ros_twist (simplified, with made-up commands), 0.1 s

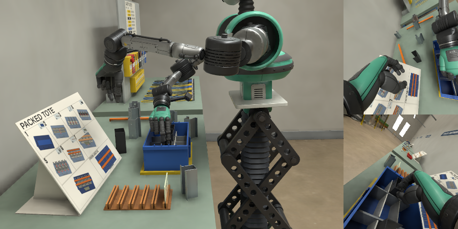R 323 233 92, -2 34 -94, -1 94 34, 0, tips 15 40 123, 24 52 126, 6 52 126, -10 43 55, -22 42 51. L 484 265 264, 1 0 -100, -51 86 -1, 24, tips 15 -27 124, 24 -67 125, 6 -66 125, -10 -40 66, -22 -39 59. Base. Camera 215 1448 507, 7 -97 -25, -100 -6 -4

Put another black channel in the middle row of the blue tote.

right_twist: {linear: {x: 0.000, y: 0.000, z: 0.000}, angular: {x: 0.00, y: 0.00, z: 0.00}}
right_gripper: {position: 0.000}
right_thumb: {thumb_x: 0.000, thumb_y: 0.000, thumb_z: 0.000}
right_index: {index_x: 0.000, index_y: 0.017, index_z: 0.001}
right_middle: {middle_x: 0.000, middle_y: 0.017, middle_z: 0.001}
right_ring: {ring_x: 0.000, ring_y: 0.000, ring_z: 0.000}
right_little: {little_x: 0.000, little_y: 0.000, little_z: 0.000}
left_twist: {linear: {x: 0.000, y: 0.000, z: 0.000}, angular: {x: 0.00, y: 0.00, z: 0.00}}
left_gripper: {position: 0.024}
left_thumb: {thumb_x: 0.000, thumb_y: 0.000, thumb_z: 0.000}
left_index: {index_x: 0.000, index_y: 0.000, index_z: 0.000}
left_middle: {middle_x: 0.000, middle_y: 0.000, middle_z: 0.000}
left_ring: {ring_x: 0.000, ring_y: 0.000, ring_z: 0.000}
left_little: {little_x: 0.000, little_y: 0.000, little_z: 0.000}
cmd_vel: {linear: {x: 0.000, y: 0.000}, angular: {z: 0.00}}
